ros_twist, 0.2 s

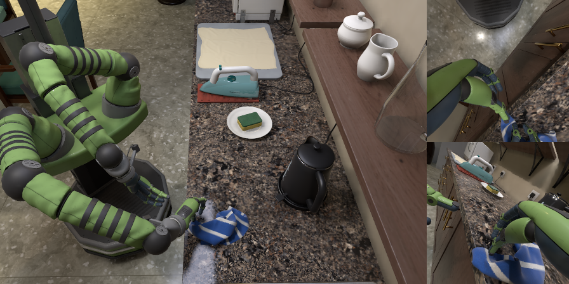R 706 22 23, -6 37 -93, -16 91 37, 17, tips 15 26 146, 23 58 144, 6 57 144. L 584 -19 37, 80 37 -47, 43 19 88, 50, tips 15 -9 146, 23 -73 144, 6 -73 144. Camera 1096 -303 991, -45 47 -76, 72 70 1

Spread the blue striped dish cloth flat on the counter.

right_twist: {linear: {x: 0.004, y: -0.001, z: 0.000}, angular: {x: 0.00, y: 0.00, z: 0.00}}
right_gripper: {position: 0.019}
right_thumb: {thumb_x: -0.006, thumb_y: -0.009, thumb_z: 0.000}
right_index: {index_x: 0.000, index_y: 0.000, index_z: 0.000}
right_middle: {middle_x: 0.000, middle_y: 0.000, middle_z: 0.000}
left_twist: {linear: {x: 0.000, y: 0.000, z: 0.000}, angular: {x: 0.00, y: 0.00, z: 0.00}}
left_gripper: {position: 0.050}
left_thumb: {thumb_x: 0.000, thumb_y: 0.000, thumb_z: 0.000}
left_index: {index_x: 0.000, index_y: 0.000, index_z: 0.000}
left_middle: {middle_x: 0.000, middle_y: 0.000, middle_z: 0.000}
